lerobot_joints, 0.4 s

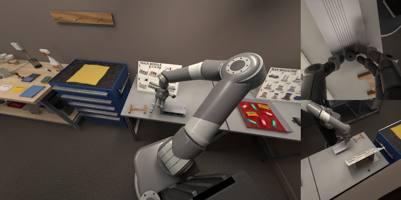R joints 73 43 68 122 -69 61 -121, 481 -139 85, 0 0 -100, -64 76 0, 32, tips 0 -29 176, 30 26 178, 0 26 178, -30 124 157. Torso joints 773. Base. Camera 12 131 787, 59 -21 -78, -34 -94 0
{"j1.pos": 73.4, "j2.pos": 43.1, "j3.pos": 67.7, "j4.pos": 122.1, "j5.pos": -69.1, "j6.pos": 61.5, "j7.pos": -121.0, "grip.pos": 21, "thumb_x.pos": 0.0, "thumb_y.pos": -29.3, "thumb_z.pos": 175.5, "index_x.pos": 30.3, "index_y.pos": 26.2, "index_z.pos": 178.0, "middle_x.pos": 0.0, "middle_y.pos": 26.2, "middle_z.pos": 177.8, "ring_x.pos": -30.3, "ring_y.pos": 124.4, "ring_z.pos": 156.8, "t1.pos": 773.4, "forward.pos": 0.0, "left.pos": 0.0, "turn_left.pos": 0.0}

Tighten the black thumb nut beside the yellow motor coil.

{"j1.pos": 72.6, "j2.pos": 42.1, "j3.pos": 66.3, "j4.pos": 121.8, "j5.pos": -67.6, "j6.pos": 60.4, "j7.pos": -106.7, "grip.pos": 4, "thumb_x.pos": 0.0, "thumb_y.pos": -21.2, "thumb_z.pos": 175.2, "index_x.pos": 30.3, "index_y.pos": 15.8, "index_z.pos": 177.2, "middle_x.pos": 0.0, "middle_y.pos": 17.6, "middle_z.pos": 177.9, "ring_x.pos": -30.3, "ring_y.pos": 123.8, "ring_z.pos": 157.4, "t1.pos": 773.6, "forward.pos": -0.1, "left.pos": 0.0, "turn_left.pos": 0.0}
